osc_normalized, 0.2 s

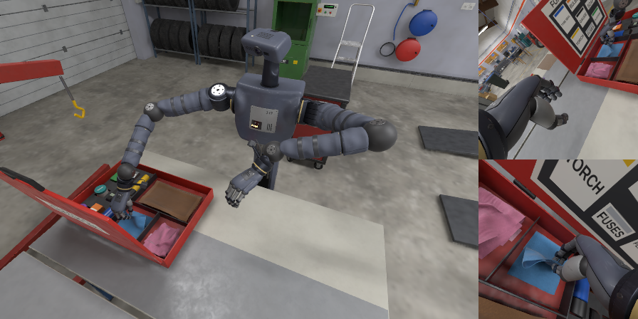R 565 -507 73, -8 0 -100, 100 -6 -8, 1, tips 16 41 123, 21 56 125, 4 58 125, -13 53 122, -27 55 110. L 480 4 318, 14 -11 -98, -77 62 -18, 39, tips 15 -20 124, 21 -74 125, 4 -74 126, -13 -74 122, -27 -77 109. Base. Camera 972 177 982, -70 -24 -67, -33 95 1

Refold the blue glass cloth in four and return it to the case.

[-0.046, 0.006, -0.043, 0.006, 0.011, 0.001, 1.00, 0.000, 0.000, 0.000, 0.000, 0.000, 0.000, 0.000, 0.000, 0.000, 0.000, 0.000, 0.000, 0.000, 0.000, 0.000, 0.000, 0.000, 0.000, 0.000, 0.000, 0.000, 0.18, 0.000, 0.000, 0.000, 0.000, 0.000, 0.000, 0.000, 0.000, 0.000, 0.000, 0.000, 0.000, 0.000, 0.000, 0.000, 0.000, 0.000, 0.000]
